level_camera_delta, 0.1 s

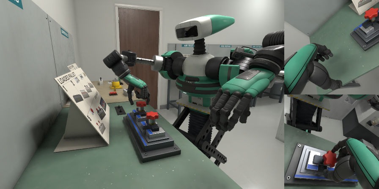R -17 212 640, 0 100 0, 100 0 -1, 33, tips 15 17 124, 15 87 125, 6 44 74, -10 40 66, -22 39 60. L 225 164 343, 0 100 0, 96 0 28, 72, tips 15 -3 125, 21 -90 125, 4 -91 126, -13 -91 122, -28 -92 108. Base. Camera 335, 0 26 96, 100 0 0

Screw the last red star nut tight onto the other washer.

R509500499500500500497t500503500i500499501m500500500r500500500l500500500 L500500500500500500499t500500500i500500500m500500500r500500500l500500500
